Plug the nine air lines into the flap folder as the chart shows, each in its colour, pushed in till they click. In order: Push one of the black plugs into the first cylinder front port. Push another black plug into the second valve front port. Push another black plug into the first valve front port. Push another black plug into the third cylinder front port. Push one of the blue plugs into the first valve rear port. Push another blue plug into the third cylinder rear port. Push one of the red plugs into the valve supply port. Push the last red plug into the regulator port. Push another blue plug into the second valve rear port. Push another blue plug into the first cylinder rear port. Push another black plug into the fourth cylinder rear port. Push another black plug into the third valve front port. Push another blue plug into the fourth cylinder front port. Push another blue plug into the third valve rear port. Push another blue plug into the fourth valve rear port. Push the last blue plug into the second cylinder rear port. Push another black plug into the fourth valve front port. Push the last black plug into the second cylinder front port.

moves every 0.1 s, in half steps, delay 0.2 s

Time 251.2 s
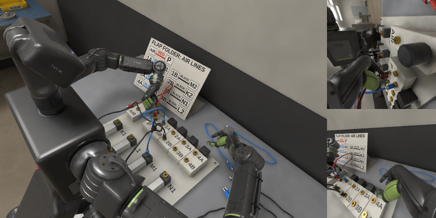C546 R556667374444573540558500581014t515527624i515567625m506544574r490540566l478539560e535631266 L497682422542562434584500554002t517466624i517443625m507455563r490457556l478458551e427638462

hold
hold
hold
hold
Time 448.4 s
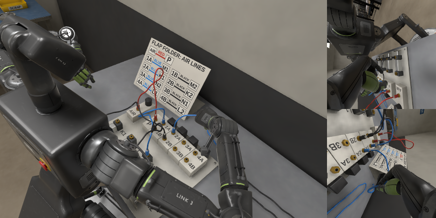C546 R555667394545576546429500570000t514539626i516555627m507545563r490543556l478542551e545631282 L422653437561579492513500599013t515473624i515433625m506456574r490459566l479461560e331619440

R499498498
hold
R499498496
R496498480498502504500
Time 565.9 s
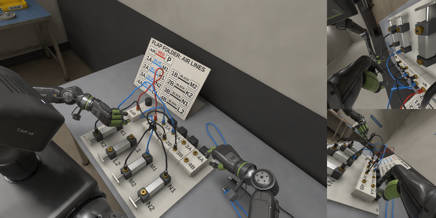C546 R552672353475588539453453575005t515532624i515561626m506544574r490540566l479539560e549647250 L468659392587534536462499593011t515472624i515434625m506457574r490460566l479461560e343641399

R527500479487524519500
R528504481487526519500
R528504481489526518500
R527506479489526518500
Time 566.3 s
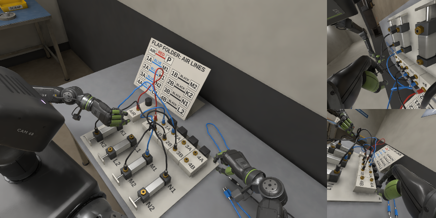C546 R559672349469588536475456586005t515532624i515561626m506544574r490540566l479539560e549643246 L468659392587534536462499593011t515472624i515434625m506457574r490460566l479461560e344641399

R527508479489526518500
R529512478489526518500
R527512479489526518500
R527514479490528519500
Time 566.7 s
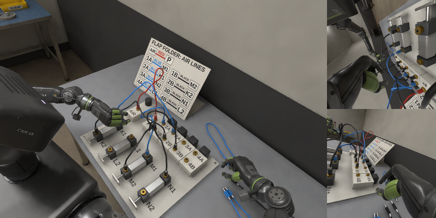C546 R565674344464587535498462593005t515532624i515561626m506544574r490540566l479539560e548640242 L468659392587534536462499593011t515472624i515434625m506457574r490460566l479461560e344641399

R526514481492528518500
R523518480492528518500
R523520480492528518500
R521520482493528516500
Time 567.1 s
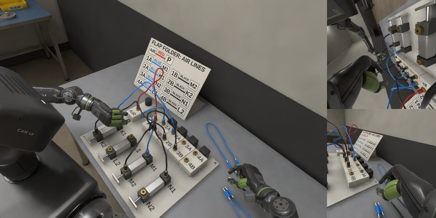C546 R571678340459584536523471593005t515532624i515561626m506544574r490540566l479539560e547637238 L468659392587534536462499593011t515472624i515434625m506457574r490460566l479461560e344641399

R521522485493528516500
R518524484494528518500
R518526482496528517500
R517528483496528517500
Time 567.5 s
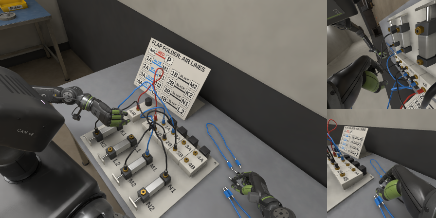C546 R576683337456580541546481587005t515532624i515561626m506544574r490540566l479539560e546635235 L468659392587534536462499593011t515472624i515434625m506457574r490460566l479461560e344641399

R515528484496528517500
R515528484496530517500
R515530484497530515500
R515530484497530515500
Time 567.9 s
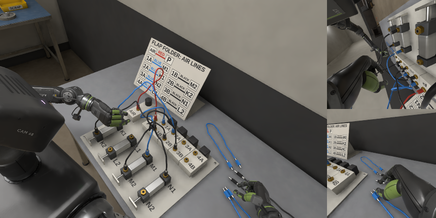C546 R581690333455575549568492573005t515532624i515561626m506544574r490540566l479539560e545633233 L468659392587534536462499593011t515472624i515434625m506457574r490460566l479461560e344641399

R514528485499528514500
R508518491499516508500
hold
R498498501
